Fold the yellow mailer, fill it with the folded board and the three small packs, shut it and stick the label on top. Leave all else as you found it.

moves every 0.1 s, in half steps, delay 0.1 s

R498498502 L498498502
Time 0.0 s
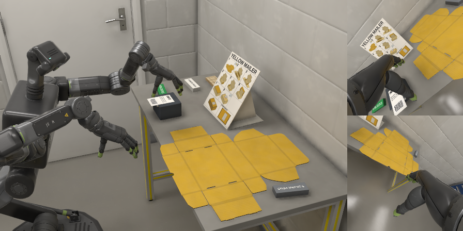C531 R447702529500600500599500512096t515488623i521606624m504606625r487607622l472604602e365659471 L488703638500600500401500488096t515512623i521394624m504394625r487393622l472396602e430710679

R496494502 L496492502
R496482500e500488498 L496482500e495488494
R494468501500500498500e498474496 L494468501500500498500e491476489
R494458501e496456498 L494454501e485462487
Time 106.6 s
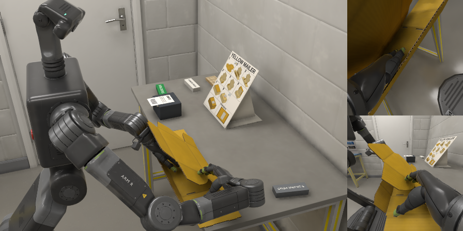C531 R519730517432569525500467594096t515488623i521599626m504606625r488607622l472604602e486698451 L482750565492600501401492512029t556396574i527357597m505347602r482355598l460377585e411718624

hold
Ri500495501
hold
hold
Ri500494501
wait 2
Ri499493502
Ri499492502
Ri499494501
Ri500495501 Lm501523519
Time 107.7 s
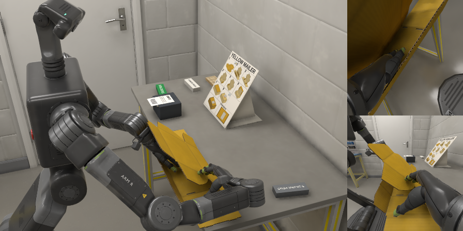C531 R519730517432569525500467594096t515488623i521598626m504606625r488607622l472604602e486698451 L482750565492600501401492512029t556396574i527357597m505347602r482355598l460377585e411718624

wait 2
Ri500495501
Ri500496501
hold
R494506503
Ri499497500
hold
Ri500498500
Ri500496501
Ri500495502
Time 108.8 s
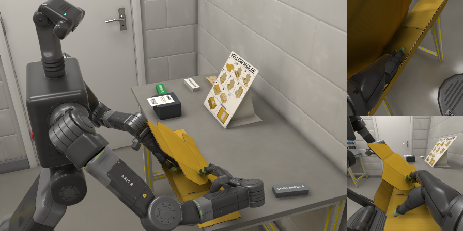C531 R519730517432570525500467594096t515488623i521599626m504606625r488607622l472604602e486699451 L482750564492600501401492512029t556396574i527357597m504347602r482355598l460377585e411718624

Ri499494502
Ri500496501
hold
Ri500498500 Lm502522519
Ri500499500
hold
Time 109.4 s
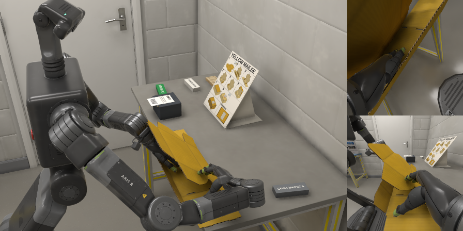C531 R519730517432569525500467594096t515488623i521599626m504606625r488607622l472604602e486698451 L482750564492600501401492512030t556396574i527357597m504346602r482355598l460377585e411718624

Lm502523519
hold
Ri499498500
hold
Ri499497501
hold
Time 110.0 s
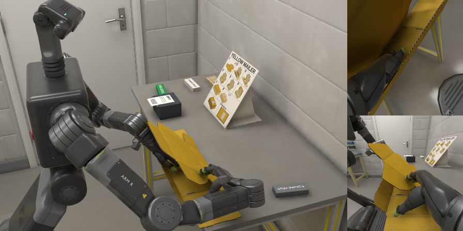C531 R519730516432570525500467594096t515488623i521600625m504606625r488607622l472604602e486698451 L482750564492600501401492512029t556396574i527357597m504347602r482355598l460377585e411718624

Ri500496501
Ri500496501
hold
Ri500496501
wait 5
Lm503523518
hold
hold
Lm502523519
Lm502524520
hold
hold
Lm502524520
Ri499496501
hold
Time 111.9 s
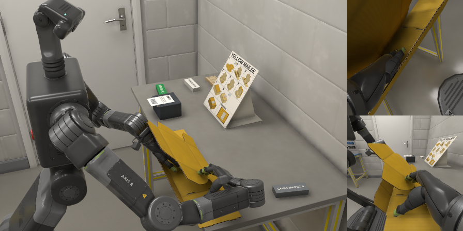C531 R519730517432569525500467594096t515488623i521599626m504606625r488607622l472604602e486698451 L482750564492600501401492512030t556396574i527357597m505347602r482355598l460377585e411718624

Lm502523520
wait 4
Ri500497500
Lm502523519
hold
Ri500494502
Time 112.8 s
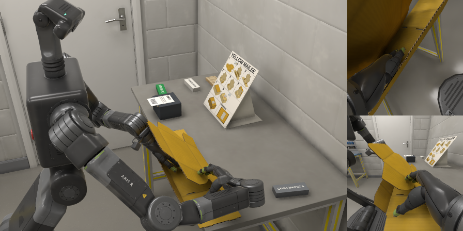C531 R519730517432570525500467594096t515488623i521600625m504606625r488607622l472604602e486699451 L482750564492600501401492512029t556396574i527357597m505347602r482355598l460377585e411718624

Ri500493502
Lm502523519
Ri500495501
hold
hold
hold
hold
Ri499495501 Lm502523518
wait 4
Lm501524519
hold
Lm501524520
R498502502496500504500i500494501
R500498502497502508500
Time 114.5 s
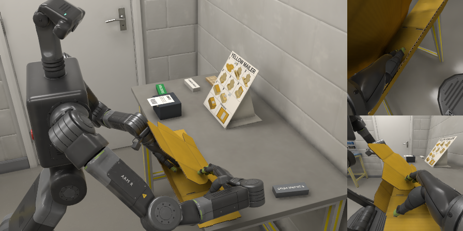C531 R519730517432569525500467594096t515488623i520599626m504606625r488607622l472604602e486698451 L482750564492600501401492512029t556396574i527357597m504347602r482355598l460377585e411718624

R504492504496504516500
R510486503496506524500i500494501 Lm502523520
R515480505497508530500i500495501
R516478502497512532500
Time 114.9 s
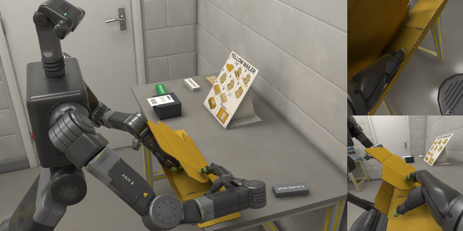C531 R520729517426563526506469595096t515488623i521595626m504606625r488607622l472604602e487698453 L482750564492600501401492512029t556396574i527357597m504347602r482355598l460377585e411718624

R516480502499516530500
R514484501501518528500
R514484501501520528500i500500501 Lm502523519
R512484503501522528500i500501500e489504485
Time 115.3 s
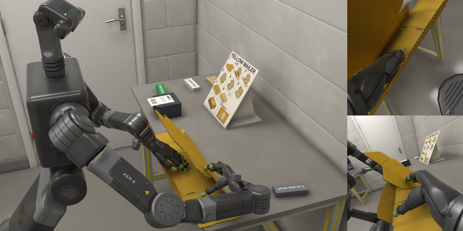C531 R523724517418546533522472593096t515488623i521594627m504606625r488607622l472604602e488698455 L482750565492600501401492512029t556396574i527357597m504347602r482355598l460377585e411718624

R512486503500524526500
R510488503500522526500i500502499
R513488505502522526500i500503499 Lm501523518
R515490505503524528500
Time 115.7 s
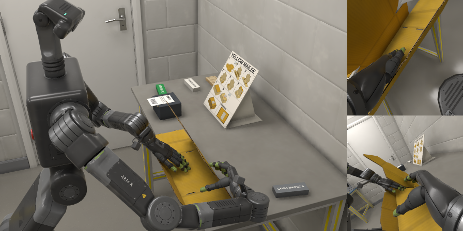C531 R525721518417531546541478589096t515488623i521595627m504606625r488607622l472604602e485700452 L482750565492600501401492512029t556396574i527357597m505347602r482355598l460377585e411718624

R515492505500524526500i500501500 Lm501522518
R515492507500524526500i500503500
R517492508500524526500i500506499
R517492508500524526500i500506498
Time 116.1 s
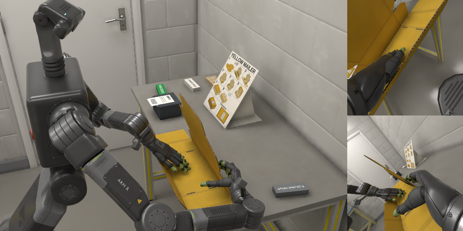C531 R528719519421515560558487580096t515488623i521600626m504606625r488607622l472604602e481702449 L482750564492600501401492512029t556396574i527357597m504347602r482355598l460377585e411718624

R519492508498522526500
R519492510498522526500
R521492510500524526500
R521492510500524526500
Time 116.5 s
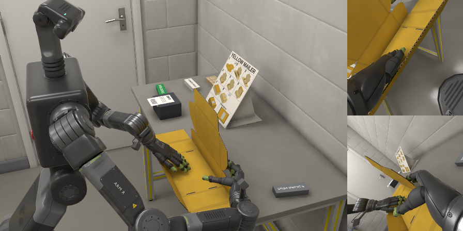C531 R532717521430502572572499570096t515488623i521602625m504606625r488607622l472604602e477704446 L482750564492600501401492512029t556396574i527357597m504347602r482355598l460377585e411718624

R525494508501522528500
R529498505503520528500e491502491
R531502505503520528500 Lm502521519
R530504503503522528500
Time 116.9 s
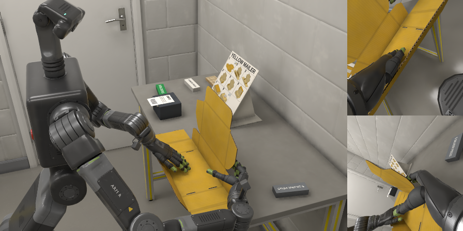C531 R537715523443489581580513558096t515488623i520602625m504606625r488607622l472604602e474706444 L482750564492600501401492512029t556396574i527357597m504347602r482355598l460377585e411718624

R524502502503520530500 Lm502522519
R520502498502518520500
R516506495496510498500
R513510491492502479500 L490522503m502522518
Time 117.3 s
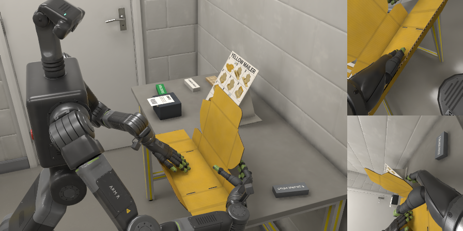C531 R543715523457478588584527547096t515488623i520602625m504606625r488607622l472604602e472707442 L482750564492600501401492512030t556396574i527357597m504346602r482355598l460377585e411718624

R511512489491498469500 Lm502520517
R509514489489498467500 Lm502521518
R507512489489498467500
R507512487489498467500
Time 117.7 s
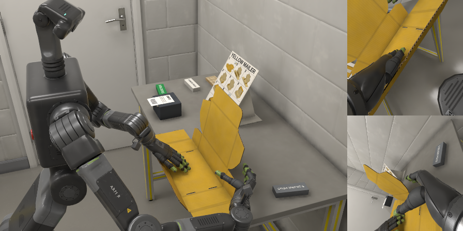C531 R545718521455491589588514546096t515488623i520602625m504606625r488607622l472604602e473706444 L482750564492600501401492512030t556396574i527357597m504346602r482355598l460377585e411718624

R509514487489498467500
R509514487489498467500
R509512485489498467500
R509508485491498469500 Lm502522518
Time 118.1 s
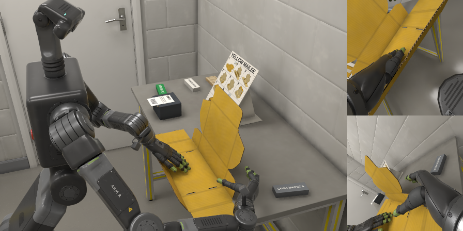C531 R546722518454509588589497546096t515488623i520602625m504606625r488607622l472604602e475706445 L482750564492600501401492512030t556396574i527357597m504346602r482355598l460377585e411718624

R509508485491498471500
R507506489492498475500
R505506493494498482500
R502502496497498490500
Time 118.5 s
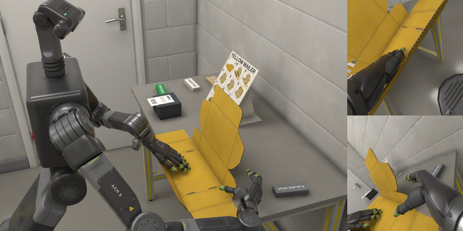C531 R548724514456523587586482548096t515488623i520602625m504606625r488607622l472604602e476705445 L482750564492600501401492512029t556396574i527357597m504347602r482355598l460377585e411718624

hold
hold
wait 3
R502500502
R504500502 Lm502521519
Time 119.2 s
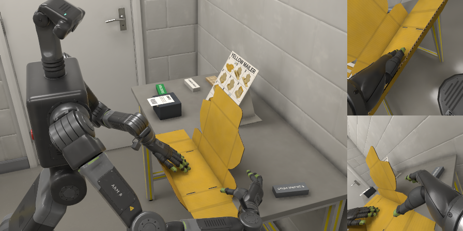C531 R548725514456526586584479549096t515488623i520602625m504606625r488607622l472604602e476705445 L482750564492600501401492512029t556396574i527357597m504347602r482355598l460377585e411718624

hold
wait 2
L490520503
L490516503502502520500
L492512503502502524500
